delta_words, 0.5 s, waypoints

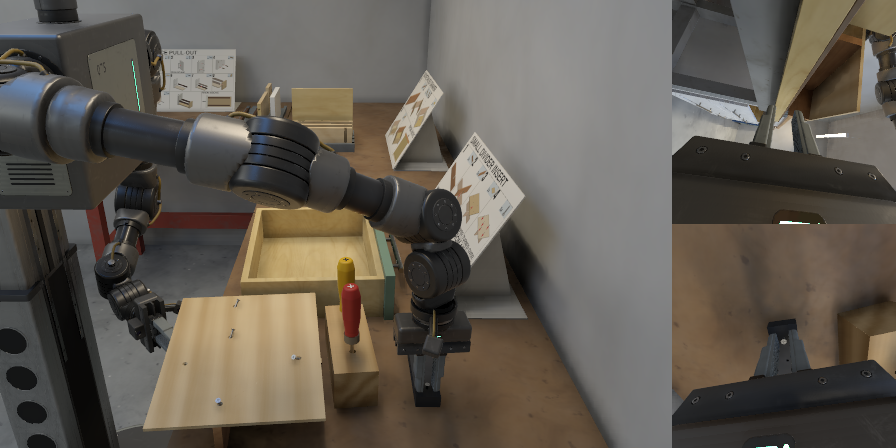R 146 613 713, 0 100 0, -100 0 -7, 16. L -319 680 903, 66 0 -75, 0 -100 0, 24. Base. Camera 1469, 0 42 91, 100 0 0

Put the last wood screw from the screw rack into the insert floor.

R right 0 tipaway 0 close 16 L right 0 B500500500
